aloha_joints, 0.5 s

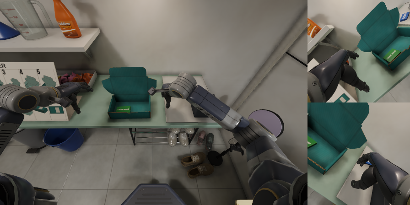R joints 27 61 -69 100 32 -87 47, 535 -64 91, 4 1 -100, 99 15 4, 59, tips 15 9 125, 23 84 125, 6 84 126, -10 40 66, -22 39 59. L joints 85 67 -74 113 66 -63 9, 488 322 145, 24 -5 -97, -95 20 -24, 96, tips 15 13 123, 23 -106 124, 6 -106 125, -10 -40 66, -21 -39 60. Torso joints 451. Base. Head 0 49. Camera 111 1 560, 66 0 -75, 0 -100 0
[1.489, 1.164, -1.286, 1.969, 1.146, -1.092, 0.152, 1.00, 0.015, 0.013, 0.123, 0.023, -0.106, 0.124, 0.006, -0.106, 0.125, -0.010, -0.040, 0.066, -0.021, -0.039, 0.060, 0.480, 1.056, -1.208, 1.750, 0.554, -1.519, 0.826, 0.62, 0.015, 0.009, 0.125, 0.023, 0.084, 0.125, 0.006, 0.084, 0.126, -0.010, 0.040, 0.066, -0.022, 0.039, 0.059, 0.451, 0.000, 0.000, 0.000, -0.001, 0.851]

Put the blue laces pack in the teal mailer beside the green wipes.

[1.488, 1.165, -1.285, 1.968, 1.146, -1.093, 0.153, 1.00, 0.015, 0.013, 0.123, 0.023, -0.106, 0.124, 0.007, -0.107, 0.125, -0.010, -0.040, 0.066, -0.021, -0.039, 0.060, 0.619, 1.111, -1.138, 1.470, 0.820, -1.254, 0.330, 0.62, 0.015, 0.009, 0.124, 0.023, 0.085, 0.126, 0.006, 0.084, 0.126, -0.010, 0.040, 0.066, -0.021, 0.040, 0.059, 0.450, 0.000, 0.000, 0.000, 0.000, 0.851]
